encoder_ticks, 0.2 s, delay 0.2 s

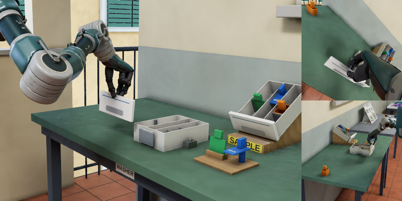R joints 31 44 -49 130 34 -78 35, 432 -60 153, 0 0 -100, 87 49 0, 7, tips 15 33 124, 24 55 126, 6 55 125, -10 43 56, -22 42 51. Torso joints 810. Base. Camera 196 -1327 395, 26 94 -20, 96 -26 2
2404,2554,1492,3531,2438,1161,2446,7,15,33,124,24,55,126,6,55,125,-10,43,56,-22,42,51,810,0,0,2048

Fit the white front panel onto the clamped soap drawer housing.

2394,2681,1555,3438,2553,1299,2365,0,17,51,118,22,47,122,5,46,120,-10,43,56,-22,42,51,811,0,0,2048
